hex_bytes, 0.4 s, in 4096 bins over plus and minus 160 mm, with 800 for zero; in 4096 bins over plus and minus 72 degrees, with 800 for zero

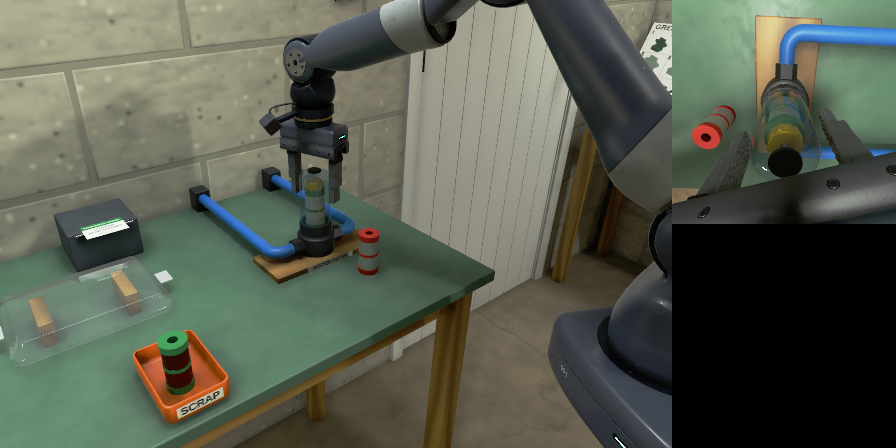R -38 374 840, 0 100 0, -83 0 55, 70. Base. Camera 1305, 0 47 89, 100 1 0

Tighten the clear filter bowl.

8058007FD8007F82F45D4800800800
